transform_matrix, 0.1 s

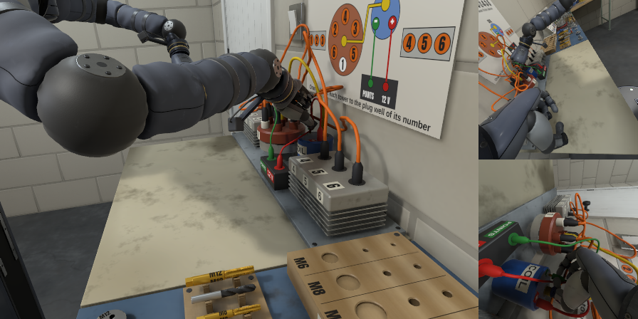R 666 -83 119, 76 -4 -64, 5 100 0, 0, tips 19 36 108, 19 57 109, 6 45 62, -10 43 56, -22 41 51. L 393 242 142, -16 -6 -98, -34 94 0, 11, tips 17 -29 106, 18 -65 107, 7 -44 74, -10 -40 66, -22 -39 59. Base. Camera 372 -721 321, 18 91 -37, 98 -21 -6
right matrix: -0.643 0.049 0.764 0.666 0.032 0.999 -0.037 -0.083 -0.765 0.001 -0.644 0.119; gripper: 0.000; thumb: 0.019 0.036 0.108; index: 0.019 0.057 0.109; middle: 0.006 0.045 0.062; ring: -0.010 0.043 0.056; little: -0.022 0.041 0.051
left matrix: -0.926 -0.339 -0.164 0.393 -0.333 0.941 -0.062 0.242 0.175 -0.003 -0.985 0.142; gripper: 0.011; thumb: 0.017 -0.029 0.106; index: 0.018 -0.065 0.107; middle: 0.007 -0.044 0.074; ring: -0.010 -0.040 0.066; little: -0.022 -0.039 0.059
base: 0.000 0.000 0.000

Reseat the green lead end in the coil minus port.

right matrix: -0.648 0.051 0.760 0.664 0.032 0.999 -0.040 -0.083 -0.761 -0.002 -0.649 0.114; gripper: 0.001; thumb: 0.022 0.061 0.089; index: 0.023 0.035 0.092; ring: -0.010 0.044 0.055; little: -0.021 0.041 0.052
left matrix: -0.926 -0.339 -0.165 0.394 -0.334 0.941 -0.062 0.242 0.176 -0.002 -0.984 0.142; index: 0.017 -0.065 0.107; middle: 0.007 -0.044 0.073; little: -0.021 -0.039 0.059
